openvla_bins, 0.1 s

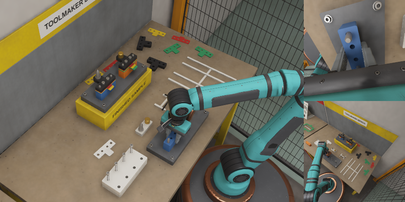R 86 150 1507, -7 65 76, -84 -45 31, 31. Camera 1292, 7 -65 -76

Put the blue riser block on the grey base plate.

128 129 129 128 128 128 1
